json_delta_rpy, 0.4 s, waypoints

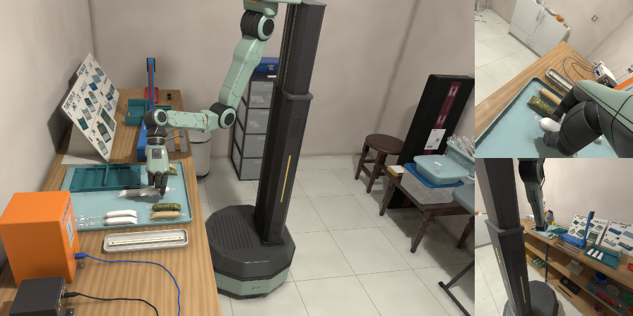R 481 401 59, 1 0 -100, -1 100 0, 7, tips 19 38 149, 21 75 150, 8 54 77, -13 50 69. Base. Camera 475 1508 836, -21 -84 -50, -98 18 9

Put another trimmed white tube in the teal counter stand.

{"arm": {"position": {"x": -0.1, "y": -0.1, "z": 9.0}, "grip": 0.00, "thumb": {"thumb_x": 3.0, "thumb_y": 20.0, "thumb_z": -6.0}, "index": {"index_x": 2.9, "index_y": -19.6, "index_z": -6.5}, "middle": {"middle_x": 0.0, "middle_y": 0.9, "middle_z": -0.8}, "ring": {"ring_x": 0.0, "ring_y": 0.9, "ring_z": -1.7}}}
